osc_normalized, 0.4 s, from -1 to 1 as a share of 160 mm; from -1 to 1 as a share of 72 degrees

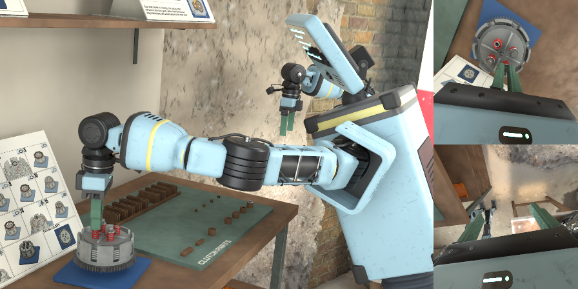R 417 -359 191, 0 0 -100, 11 -99 0, 100. L 494 632 123, 0 0 -100, -47 89 0, 9. Base. Camera -226 1566 602, 42 -88 -24, -89 -45 9

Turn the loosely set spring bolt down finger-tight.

[0.000, 0.000, 0.000, 0.000, 0.000, 0.000, -0.82, -0.001, 0.000, 0.003, 0.002, -0.001, -0.004, 0.56, 0.000, 0.000, 0.000]
